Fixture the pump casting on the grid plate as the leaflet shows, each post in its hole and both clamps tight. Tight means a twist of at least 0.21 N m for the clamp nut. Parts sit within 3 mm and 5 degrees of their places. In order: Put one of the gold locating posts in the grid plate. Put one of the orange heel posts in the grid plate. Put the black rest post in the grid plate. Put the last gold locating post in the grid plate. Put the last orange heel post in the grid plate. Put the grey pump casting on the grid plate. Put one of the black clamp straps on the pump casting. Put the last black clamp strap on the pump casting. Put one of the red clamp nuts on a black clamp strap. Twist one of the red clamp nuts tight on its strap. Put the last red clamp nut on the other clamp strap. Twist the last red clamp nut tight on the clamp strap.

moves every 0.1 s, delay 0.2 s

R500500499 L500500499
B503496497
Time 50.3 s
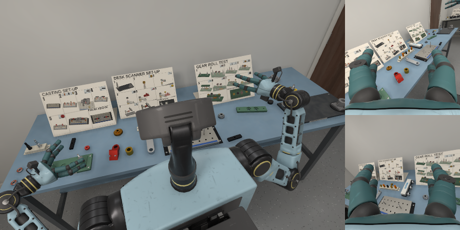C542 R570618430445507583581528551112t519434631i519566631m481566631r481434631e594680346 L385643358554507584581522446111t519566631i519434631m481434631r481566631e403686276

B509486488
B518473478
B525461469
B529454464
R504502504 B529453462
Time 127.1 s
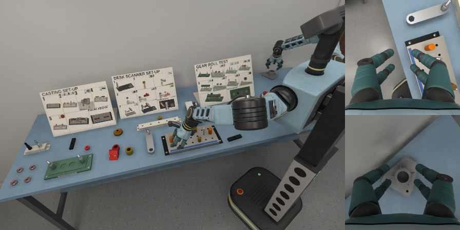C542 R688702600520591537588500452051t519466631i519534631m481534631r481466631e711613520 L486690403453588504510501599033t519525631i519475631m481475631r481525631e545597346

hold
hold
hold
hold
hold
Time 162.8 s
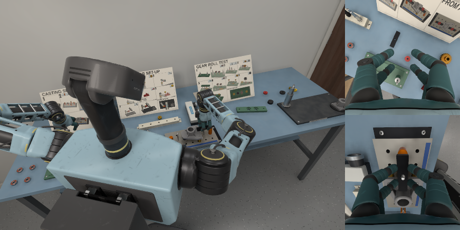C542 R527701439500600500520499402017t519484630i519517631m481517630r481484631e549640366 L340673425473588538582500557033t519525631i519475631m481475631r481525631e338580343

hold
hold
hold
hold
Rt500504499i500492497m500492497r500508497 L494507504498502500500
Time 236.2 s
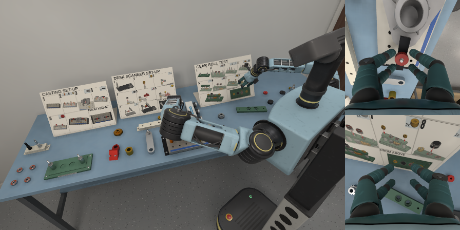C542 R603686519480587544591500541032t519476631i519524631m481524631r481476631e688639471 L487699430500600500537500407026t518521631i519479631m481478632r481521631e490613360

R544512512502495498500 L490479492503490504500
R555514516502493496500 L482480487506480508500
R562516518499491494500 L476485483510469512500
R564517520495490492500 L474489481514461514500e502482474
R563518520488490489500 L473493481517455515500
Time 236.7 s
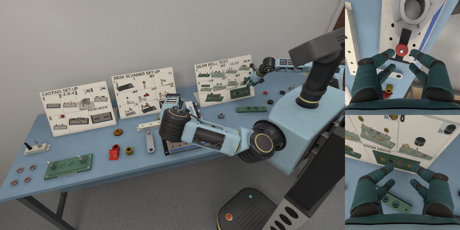C542 R616690524479587545589497546034t519475631i519525631m481525631r481475631e695636466 L484693428494600503548505412030t518523631i519477631m481477632r481523631e490610356

R560518520482490488500 L472495480520452513500
R554517519478491487500 L471497480523450511500
R548517517476491487500 L469498479525449508500
R541518514476492488500 L468498478528447504500
R535520511478493490500 L465498476529445501500e496519463
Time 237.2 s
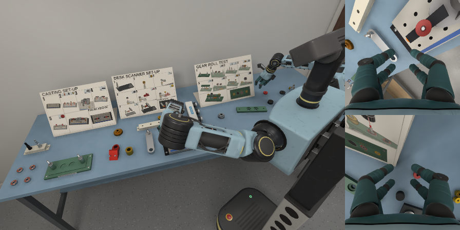C542 R638697532487595528582494557034t519475631i519525631m481525631r481475631e699633463 L473691421472595514582531453030t518523631i519477631m481477632r481523631e491604345

R526523507483495492500 L463499475531443497500
R517523504 L461499474531441493500
R509518501495499497500 L459499474532440489500
L458498473531441486500
L457499472526449486500
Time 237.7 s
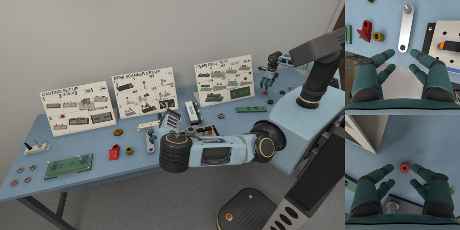C542 R651706537499600501576500565034t519475631i519525631m481525631r481475631e690639470 L458690412456587522585533542030t518523631i519477631m481477632r481523631e490611330

L459498473521459488500
L469499480513473493500
hold
hold
hold
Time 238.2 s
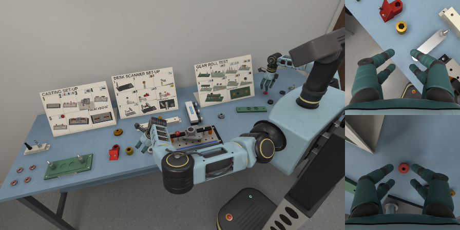C542 R652708537500600500576500565034t519475631i519525631m481525631r481475631e689640470 L443690402455586523548501588030t518523631i519477631m481477632r481523631e492620320

hold
L501499498500500500500
hold
hold
hold
hold
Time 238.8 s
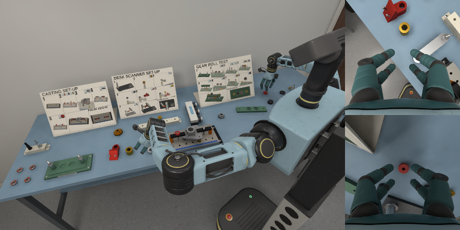C542 R652708537500600500576500565034t519475631i519525631m481525631r481475631e689640470 L442690401455586522545500589030t518523631i519477631m481477632r481523631e492621319

R500499499
R499499499
L500500499
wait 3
R503507499t500501500i500498500m500498500r500502500
R505514498t500505499i500492498m500493498r500508498
R506523498t500501500i500498500m500498500r500502500
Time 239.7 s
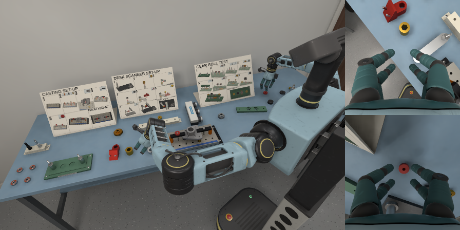C542 R652708537500600500576500565034t519475631i519525631m481525631r481475631e689640471 L442690401455586522545500589030t518523631i519477631m481477632r481523631e492620319

R505526498t500505499i500492498m500493498r500507498
R503525498t500501500i500499500m500499500r500501500
R501520498t500505499i500493499m500493499r500507499
R501513498t500500501i500499501m500500501r500501501
Rt500504499i500494499m500494499r500506499
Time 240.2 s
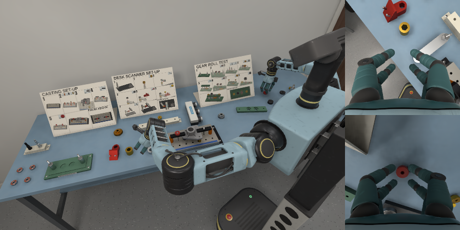C542 R653715537500600500576500565023t519479630i519519630m481519629r481481630e688642471 L442690401455586522545500589030t518523631i519477631m481477632r481523631e492620319

Rt500498501i500505501m500504501r500495501
Ri500505501m500504501r500495501
hold
hold
R501500499t500505500i500496500m500497500r500504500
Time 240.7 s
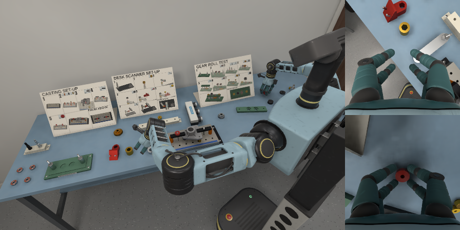C542 R653719536500600500576500565022t519480631i519518630m481519630r481481630e687643471 L442690401455586522545500589030t518523631i519477631m481477632r481523631e492621319

R501501499r500504500
Rt500505500m500496500
Rt500505500i500496500m500496500r500504500
R500500499t500505500i500496500r500504500
Rt500505500i500496501m500496501
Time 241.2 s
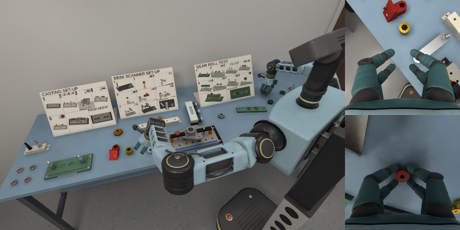C542 R653719536500600500576500565015t519485631i519516631m481517630r481483631e687643471 L442690401455586522545500589030t518523631i519477631m481477632r481523631e492620319

Rt500505500i500496501m500496501r500504501
Rt500505500i500495500m500496500r500504500
Rt500501500i500494500m500500499r500504500
Rt500499500i500499500m500501500r500505500
R500499499t500505498i500494497m500493498r500505498
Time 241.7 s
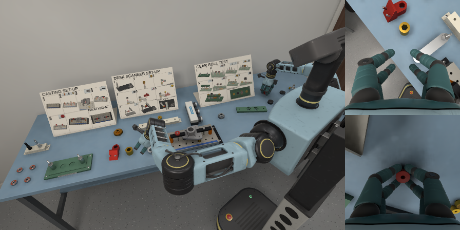C542 R653719536500600500576500565004t519491632i519511632m481513631r481488631e687643471 L442690401455586522545500589030t518523631i519477631m481477632r481523631e492620319

R500496499t500510496i500489494m500486495r500510495
R500487499t500512495i500483492m500481492r500514493
R501476499m500484493r500515493
R501467499t499507497i500488495m500489495r500511495
R500463498i500487494m500490495r500512494
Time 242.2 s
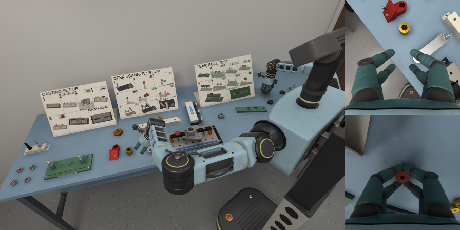C542 R653717536500600500576500565000t520495630i519508630m481507629r481492630e688643471 L442690401455586522545500589030t518523631i519477631m481477632r481523631e492620319

R495467495t499508496i500486493m500489494
R488473490500499500500t499509496i500485493m500488494r500513494
R475480481502496501500
R463485473504491503500
R453488464508485505500
